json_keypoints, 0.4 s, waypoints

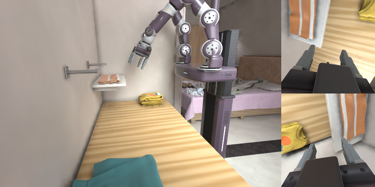R 462 -193 1131, 44 -1 -90, 90 0 44, 70. L 462 -1 1131, 40 -15 -90, -91 -1 -41, 70. Base. Camera 584 1007 1212, -13 -96 -26, -99 15 -3
{"right": {"points": [409.9, -192.4, 1238.6, 421.6, -193.2, 1110.9, 502.8, -193.3, 1150.2]}, "left": {"points": [413.3, 17.3, 1239.0, 420.5, -1.1, 1112.3, 502.9, -0.5, 1149.0]}, "base": [0.0, 0.0, 0.000]}

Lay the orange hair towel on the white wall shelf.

{"right": {"points": [380.2, -188.9, 1229.5, 387.5, -189.1, 1101.5, 470.0, -189.4, 1138.0]}, "left": {"points": [385.6, 31.8, 1230.3, 386.6, 11.4, 1103.8, 470.6, 11.9, 1136.5]}}
